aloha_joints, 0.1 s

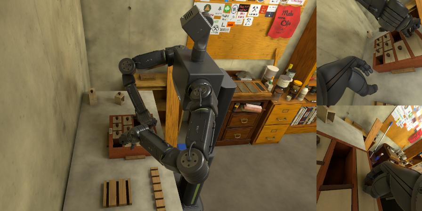R joints 80 2 -139 107 96 -70 -133, 240 -98 97, 0 -2 -100, -59 -81 2, 8, tips 13 29 103, 19 49 105, 4 51 105, -9 36 47, -18 35 43. L joints 57 69 -85 129 60 -41 7, 384 159 229, 0 0 -100, -53 85 -1, 30, tips 12 -18 104, 20 -60 105, 5 -61 105, -9 -34 56, -18 -33 50. Torso joints 941. Base. Camera 431 903 1068, -18 -77 -61, -98 16 9
[0.999, 1.203, -1.483, 2.260, 1.040, -0.712, 0.127, 0.38, 0.012, -0.018, 0.104, 0.020, -0.060, 0.105, 0.005, -0.061, 0.105, -0.009, -0.034, 0.056, -0.018, -0.033, 0.050, 1.399, 0.039, -2.420, 1.860, 1.682, -1.224, -2.314, 0.10, 0.013, 0.029, 0.103, 0.019, 0.049, 0.105, 0.004, 0.051, 0.105, -0.009, 0.036, 0.047, -0.018, 0.035, 0.043, 0.941, 0.000, 0.000, 0.000]

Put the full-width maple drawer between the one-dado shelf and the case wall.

[0.999, 1.203, -1.483, 2.259, 1.041, -0.712, 0.127, 0.37, 0.012, -0.018, 0.104, 0.020, -0.060, 0.105, 0.005, -0.061, 0.105, -0.009, -0.034, 0.056, -0.018, -0.033, 0.050, 1.394, 0.038, -2.422, 1.853, 1.678, -1.222, -2.316, 0.15, 0.013, 0.027, 0.103, 0.019, 0.051, 0.105, 0.004, 0.053, 0.105, -0.009, 0.036, 0.047, -0.018, 0.034, 0.043, 0.941, 0.000, 0.000, 0.000]
